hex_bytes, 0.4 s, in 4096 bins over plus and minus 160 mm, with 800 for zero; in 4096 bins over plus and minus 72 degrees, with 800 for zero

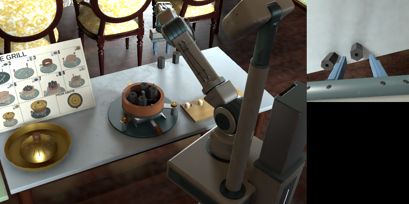R 73 1169 1810, 0 100 0, -96 0 -27, 50. Base. Camera 1259, 2 63 77, 100 -3 0

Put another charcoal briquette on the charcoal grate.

8097EE8C480080180E8AA800800800
